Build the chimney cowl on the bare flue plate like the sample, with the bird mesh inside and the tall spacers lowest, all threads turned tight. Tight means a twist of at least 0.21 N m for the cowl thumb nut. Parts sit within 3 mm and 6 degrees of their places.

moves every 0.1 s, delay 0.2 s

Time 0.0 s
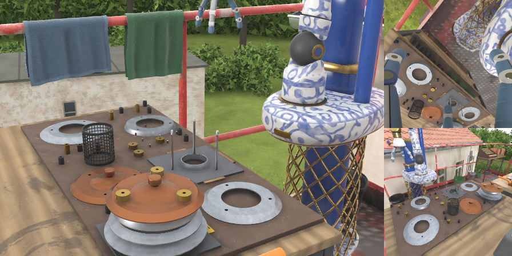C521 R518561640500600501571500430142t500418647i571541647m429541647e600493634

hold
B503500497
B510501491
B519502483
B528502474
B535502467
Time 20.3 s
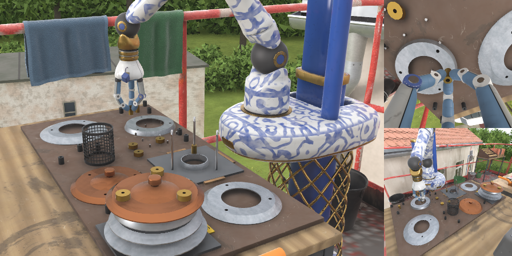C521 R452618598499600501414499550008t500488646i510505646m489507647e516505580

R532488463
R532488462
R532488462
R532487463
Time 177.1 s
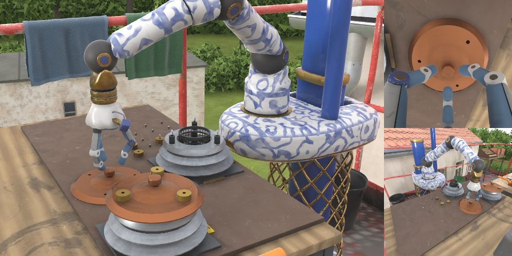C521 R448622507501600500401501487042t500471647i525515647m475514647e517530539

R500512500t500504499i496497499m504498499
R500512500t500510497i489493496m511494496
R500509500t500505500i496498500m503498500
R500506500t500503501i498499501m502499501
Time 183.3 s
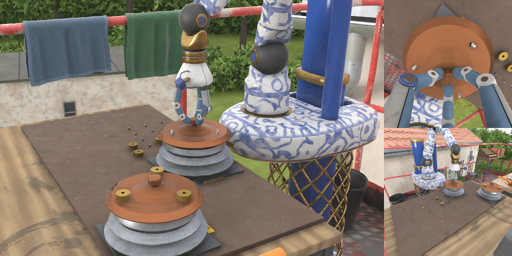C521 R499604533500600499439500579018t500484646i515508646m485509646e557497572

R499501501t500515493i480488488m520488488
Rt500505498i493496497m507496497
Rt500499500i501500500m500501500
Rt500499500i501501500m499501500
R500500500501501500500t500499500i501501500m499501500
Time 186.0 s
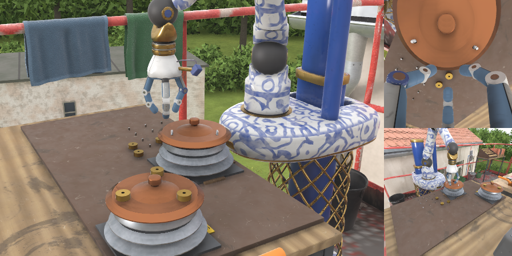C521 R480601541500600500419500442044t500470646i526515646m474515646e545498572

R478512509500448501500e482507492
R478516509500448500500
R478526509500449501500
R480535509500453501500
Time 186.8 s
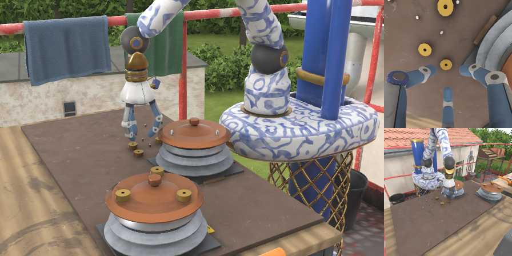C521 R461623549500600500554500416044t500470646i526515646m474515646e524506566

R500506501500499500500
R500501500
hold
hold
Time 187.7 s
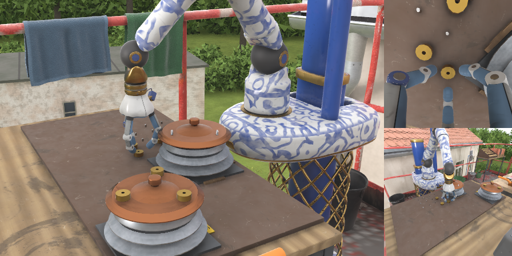C521 R461630549500600500560500420042t500471646i525514646m475515646e518510564

R500506500t500505500m503498500
Rt500506500i495497500m504497500
Rt500506500i495497500m504498500
Rt500505500i495497500m504498500
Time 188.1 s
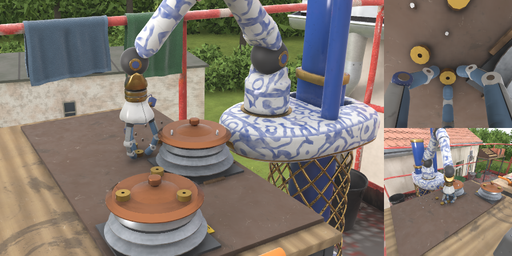C521 R461634549500600500560500420035t500475647i522513647m477513647e516512563

Rt500506500i495497500m504498500
Rt500500499i499500499m504498500
R500499500t500504498i495497497m504498498
R500494500t500509496i488493494m510495495
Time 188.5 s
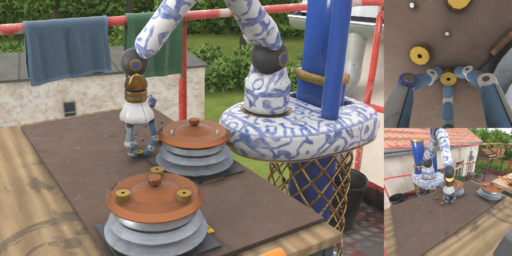C521 R461635549500600500559500420024t500481648i517510648m482510647e516512563

R500489500t500511495i486492493m511494493
R500488501m511494495
R500489501
R500493500t500509496
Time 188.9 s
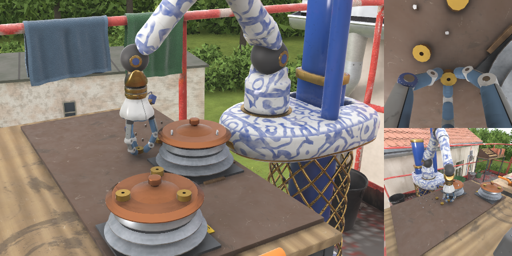C521 R461632549500600500560500420022t500482647i517510647m483510646e517511563

Ri487491494m511494495
hold
hold
R504493500500497500500e507496501
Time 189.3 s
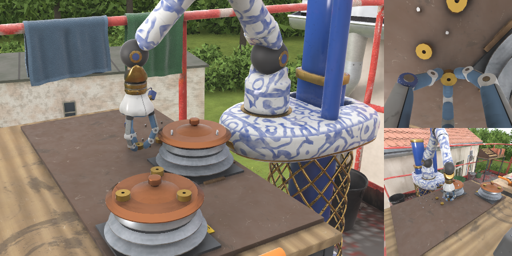C521 R461629549500600500559500420021t500483646i516510647m483510646e519509564

R508484500500493500500e513490505
R516471500500487500500e522483515
R522461501500480500500e529478523
R527457501500476500500i487491492m512494494
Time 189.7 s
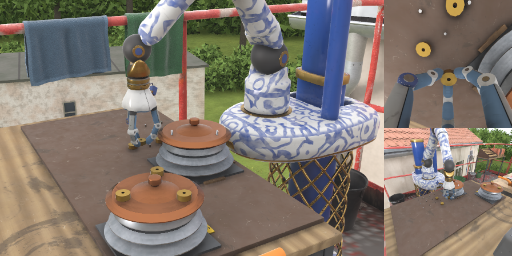C521 R463626549500600500564500423021t500483646i516510647m483510646e521507565

R528460501500474500500t500511495i485490491m514493493
R530470501500472499500t500512495i483489490m515492492
R533481501501469499500t500513494i483488490m516492491
R539486501501463500500m516492492
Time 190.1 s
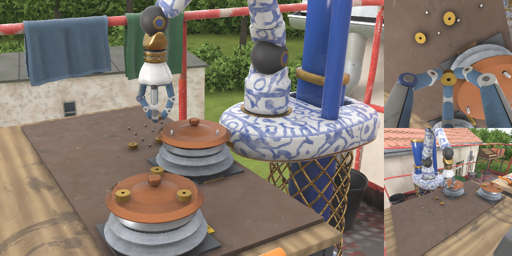C521 R474608549499600500586501449021t500483646i516510647m483510646e536498577

R544488501500459500500i483489490m515492492
R539491501500464499500
R529496500501472499500
R516502499501484499500
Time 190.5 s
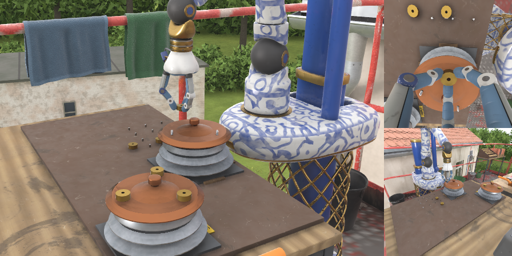C521 R493600549499600499600501509021t500483646i517509647m484510646e548493590

R507507500500494499500t500511495i485491492m512494494
R502506500t500509496i487492493m510495495
hold
hold
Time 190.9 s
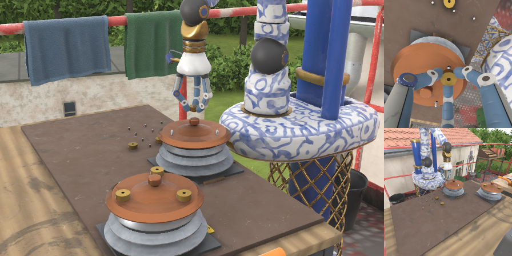C521 R499601549500600500596500529021t500482646i517509647m484510646e551493594

hold
R500502500
R500504500
R500505500
R500505500
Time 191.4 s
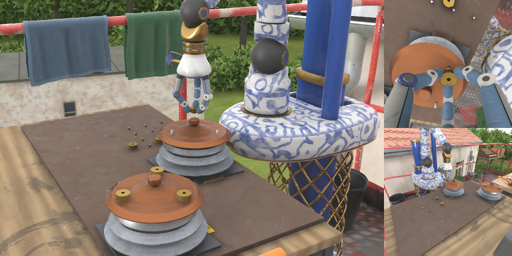C521 R499602549500600500596500529021t500482646i517510647m483510646e551493593

R500505500
R500504500
R500504500
R500504500
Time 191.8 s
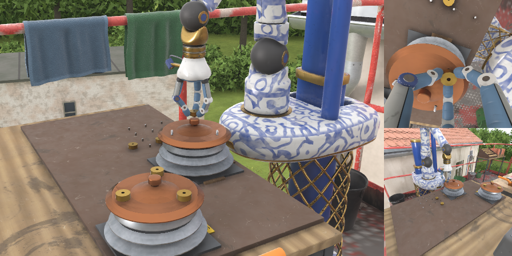C521 R499605549500600500596500529021t500482646i517510647m483510646e550493592

hold
hold
hold
R500502500500494500500
R500504500500488500500
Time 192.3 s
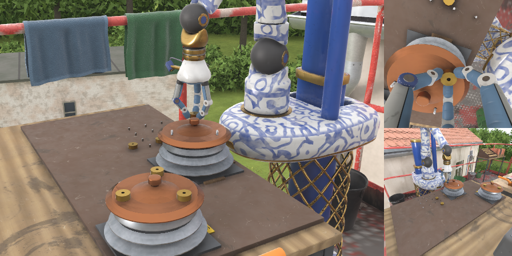C521 R499606549500600500596500529021t500482646i517510647m483510646e549493591

R500503500500489500500
R500501500500497501500
R500501500500521501500
R500501500500546500500
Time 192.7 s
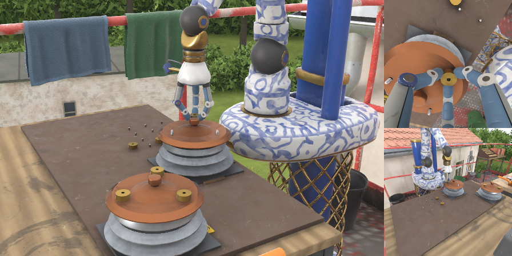C521 R499608549500600500591500541021t500483646i516510647m483510646e549493590

R499500500500556499500i486491493m511494495
R500500500500558499500t501511495i484490491m512493494
R500501499500558500500t501512495i482489490m514492493
R500501499500558500500t501513494
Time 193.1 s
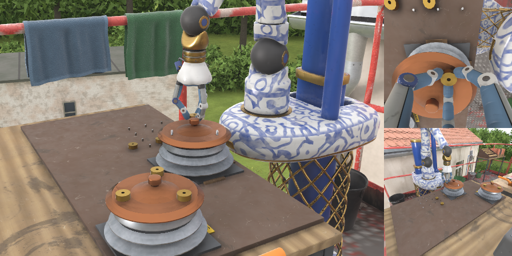C521 R499608549500600500599500486021t500483646i517509647m484510646e549493590

R500500499500558500500t501513494
R500500500500558500500t501513494m513492493
R500501499499558500500
R500501499499558500500
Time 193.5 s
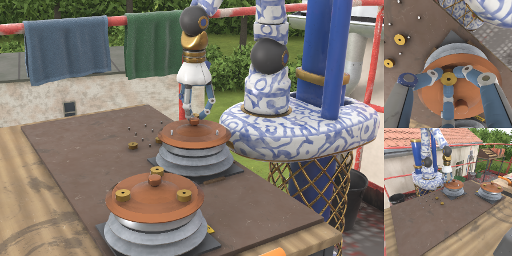C521 R499608549500600501551500414021t500482647i517508647m485510645e549493590

R500500499500558500500
R499500499500558500500
R499501499500557500500
R499501499500558500500
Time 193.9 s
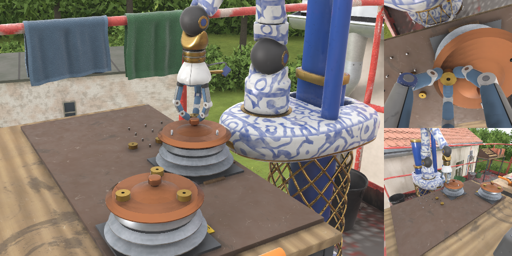C521 R500608550500600500465500406021t500482647i517508646m484509645e549493590

R499500498500558500500
R499500498499558500500t501514494i481491490
R499501499499558500500
R499501499500558500500
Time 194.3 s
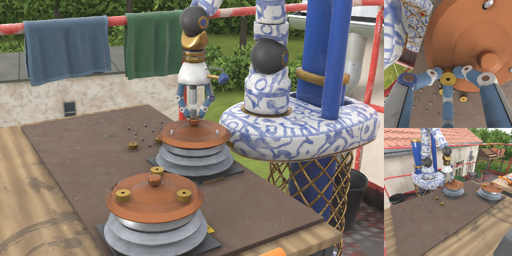C521 R500608550501600500405501468021t500481647i517508646m484509646e549493590

R499501499500558500500
R499501499500558500500
R499501499500558500500
R499501499500558500500
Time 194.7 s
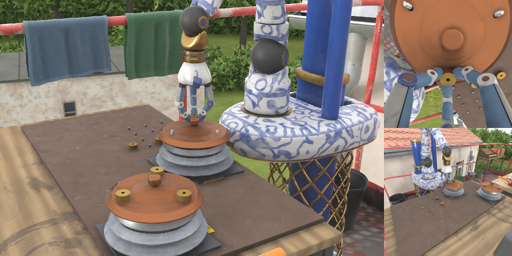C521 R500608549500600500416501554021t500482647i516509646m483509646e549493590

R499501500500558500500
R499501500501557500500t501513494i484489490
R499501500501558500500
R499501500500554500500
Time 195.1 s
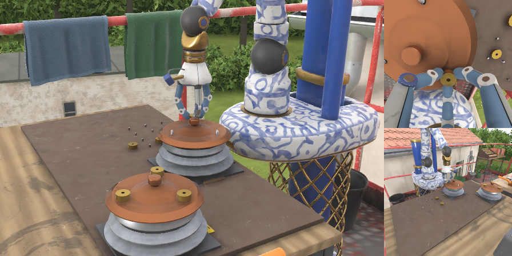C521 R500608549500600499478501598021t500483647i516510646m483509646e549493590

R499501500500533500500
R499501500500511500500
hold
hold
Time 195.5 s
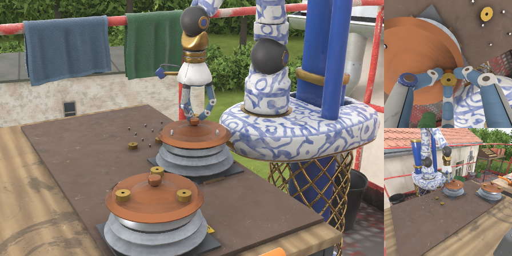C521 R500608549500600500556500583021t500483646i516510646m483509646e549493590

R499501500500499500500t500507497i491494496m508496497
R499501500500497500500t500501500i499500500m501500500
R499500500500494500500t500499500i501500500m499500500
R500500500500489500500t500498500i501500500m499501500
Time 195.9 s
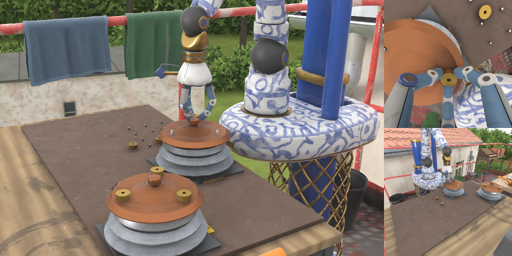C521 R500608549500600500559500581022t500483646i517510646m483510646e549493590

R500500501500474500500t500498500i502500500m499501500
R500499501500459500500t500497500i502500500m498501500
R500498500500449500500t500496499i504501499m497502499
R500499500500444501500t500496500i503501500m498501500
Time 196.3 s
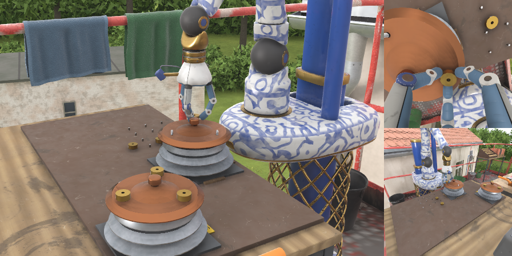C521 R500608549500600500532500595027t500480647i519511647m481511646e549493590

R500500500500442501500t500497500i502501500
R500499500500442500500
R500499500500443500500t500499500
R500500501500442500500
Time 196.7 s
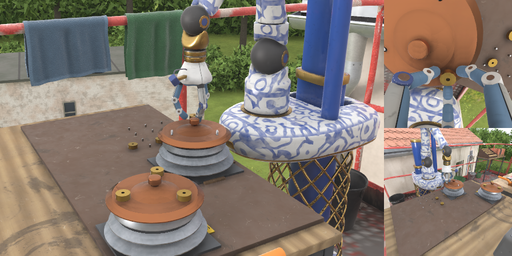C521 R500607549499600500459500591033t500476646i521512647m479512646e549493591

R500500501500442500500
R500500500500442500500
R500500500500442500500
R500500500500443500500
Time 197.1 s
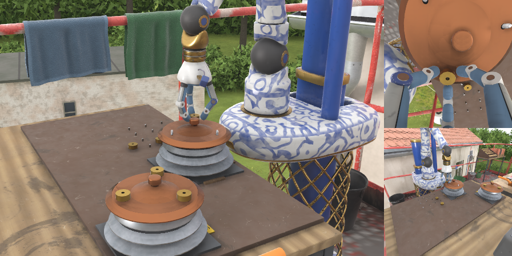C521 R500607549500600500401500515033t500475646i522512647m479512646e549493591

R500499500500443500500
R500499500500442500500
R499500500500442501500
R499500500500442501500
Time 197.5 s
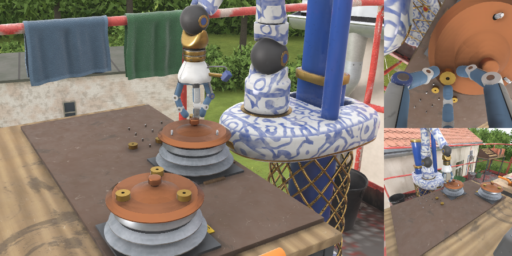C521 R500607549500600499426500433033t500475646i522512647m479512646e549493591

R500500500501442500500
R500500500501442500500
R500500500500442500500
R500500500500442500500
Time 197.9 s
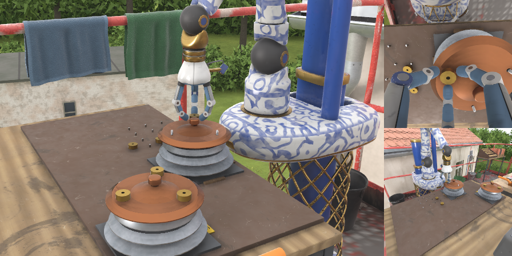C521 R499607549500600500506500400033t500475646i522512647m479512646e549493591

R500500500500442500500
R500501500500443500500
R500501500500443500500
R500501500500442500500t500502500i498499500m502499500
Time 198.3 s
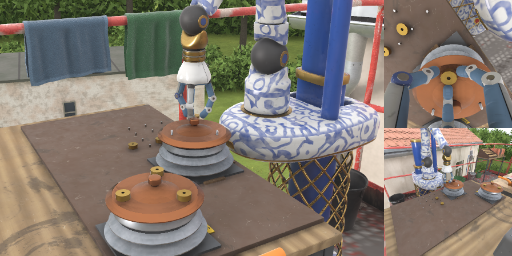C521 R499607549500600500575500434033t500475646i522512647m479512646e549493591

R500500500500442500500t500505500i496498500m504498500
R500500500500446500500i496498500
R500500500499467500500t500505500i496498500m504498500
R500500500499489500500t500505500i499500500m500500501
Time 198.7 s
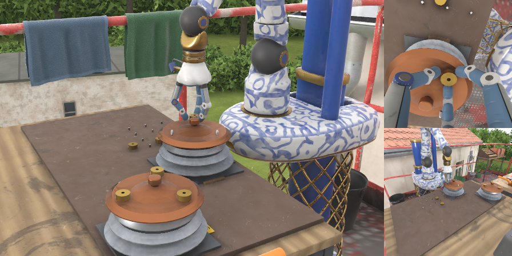C521 R499608549500600500599499516030t500477646i520511647m480511646e548493590

Rt500505500i500499500m499500500
R500500500500504500500t500502499i495496498m505497498
R500500500500525500500t500506496i489492494m511494494
R501500501500547500500t500511494i483489491m516491492
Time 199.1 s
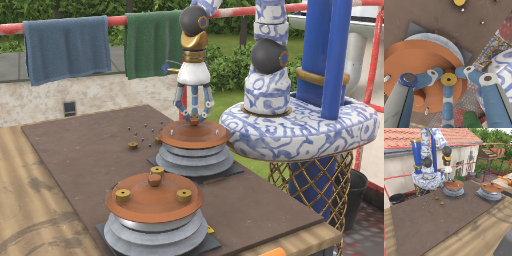C521 R499608549500600500590500544025t500482647i519512647m481511647e549493590

R500500500500556500500t500512494i482490491m516490492
R500499500500558500500i483492491m514491492
R500499500500558500500
R500500500500558500500m513491493
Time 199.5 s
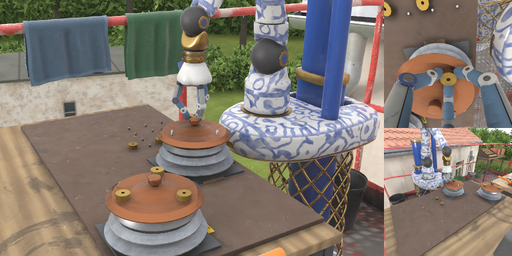C521 R500608549500600500597500476021t500482646i517509646m484510646e549493591

R500499500500558499500
R500499500500558499500
R500500500500558500500
R500499499500558500500
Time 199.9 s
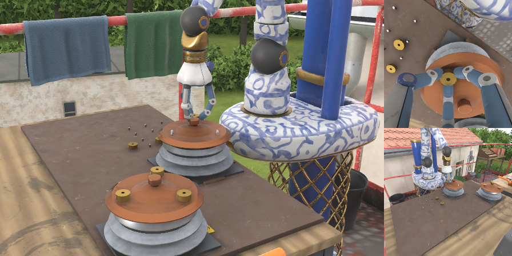C521 R500608549500600500552500414021t500482646i517510646m484510646e549493591

R500499499500559500500
R499500499500558500500
R499499499500558500500
R499499500499558500500
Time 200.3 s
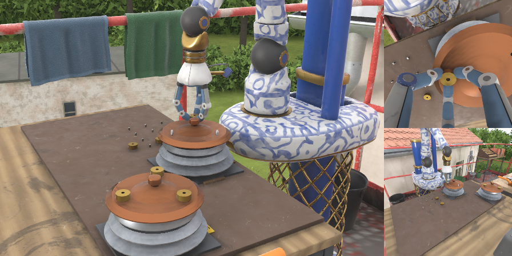C521 R500608549500600500465500406021t500482646i517509646m484510646e549493590

R500500500499558500500
R500499499500558500500
R499499499500558500500
R499500500499558500500t500513494i485492492m513491493
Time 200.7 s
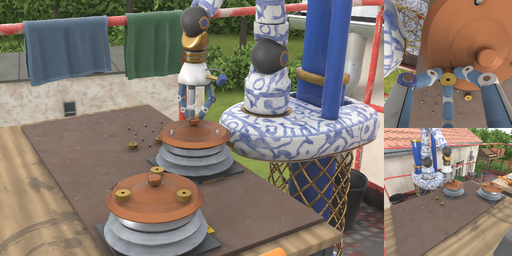C521 R500608549500600500402500479021t500482646i517510646m484509646e549493590

R499500500499559500500
R499499500500558500500
R499499500500558500500
R500500500500558500500
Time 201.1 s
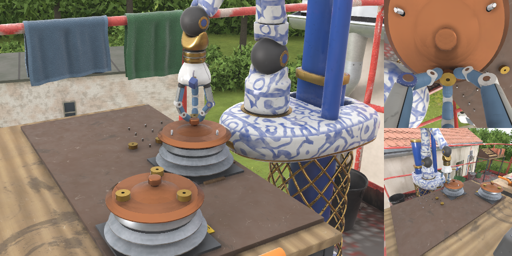C521 R500608549500600500423500563021t500482646i516510646m483509646e549493590

R500500500500558500500
R499500500500558500500
R499500500500558500500
R500500500500554500500
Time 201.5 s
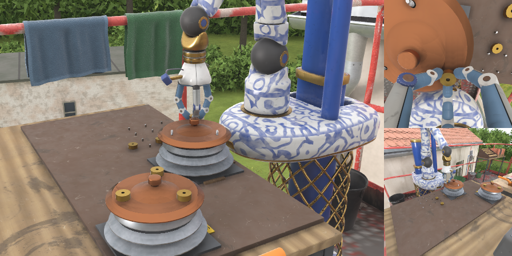C521 R500608549500600500490500599021t500482646i516510646m483509646e549493590

R500500500500533500500i486490492
R500499500500511500500
Rt500511495i488491494m511492494
Rt500509496i490493496m508493496
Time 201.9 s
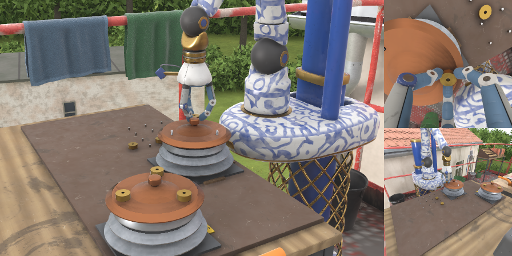C521 R500608549500600499559500580021t500482646i516510646m483509646e549493590

Rt500507497i492495497m506495497
R499500500t500502499i497498499m502498499
R499500500500498500500t500499500i500500499m500501500
R500499500500495500500t500499500i501500499m499500500
R500499500500489500500t500498500i501501500m499501500
R500499500500474500500t500498500i502501500m498501500
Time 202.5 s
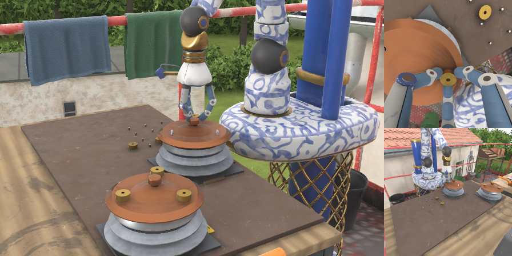C521 R500608549500600500558500582025t500481646i518511647m482510647e549493590

R500499500500459500500t500497500i503501500m498502500
R500499500500450500500t500497500
R500500500500445500500t500497500
R500500500500442500500
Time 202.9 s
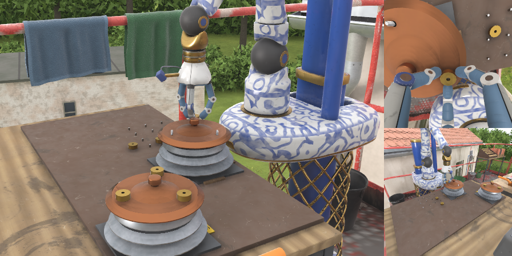C521 R500608549500600500524500597029t500478646i520512647m480511647e549493590

R500500501500442500500m499500500
R500500501500442500500
R500500500499442500500
R500500500499442500500
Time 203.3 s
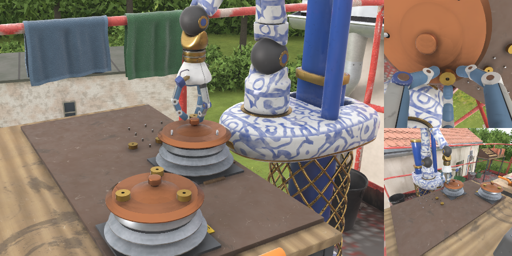C521 R500608549500600500432500574033t500476646i521512647m479512647e549493590

R500499500500442500500
R500499500500442500500
R500500500500443500500
R500500500500443501500
